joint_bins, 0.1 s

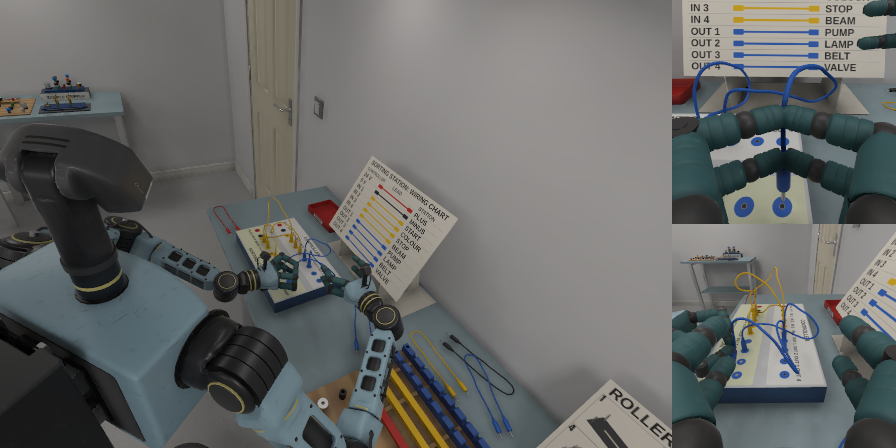R joints -1 36 5 105 110 -51 22, 529 -216 195, 60 79 -7, 80 -61 0, 84, tips 19 -50 131, 19 50 131, -19 50 131, -19 -50 131. L joints 62 25 -101 100 138 46 20, 537 -86 134, 80 -60 -7, -60 -80 0, 0, tips 19 5 109, 19 -6 109, -19 -6 109, -19 6 109. Torso joints 692. Base. Camera -165 -434 862, 77 27 -58, 39 -92 9

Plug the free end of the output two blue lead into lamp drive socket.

128 128 128 128 128 128 128 193 128 128 128 128 128 128 128 128 128 128 128 128 128 128 128 127 128 128 128 0 128 128 128 128 128 128 128 128 128 128 128 128 128 128 128 128
